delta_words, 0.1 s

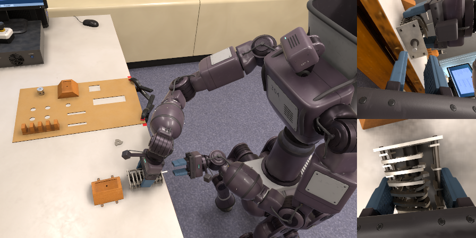R -56 928 640, -33 94 -11, -30 1 95, 69. L 68 932 685, -96 -1 -30, -14 -87 47, 29. Camera 1734, 6 69 72, 100 -8 0

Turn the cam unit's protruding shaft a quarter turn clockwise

R away 1 close 4 L left 11 down 1 near 7 close 7
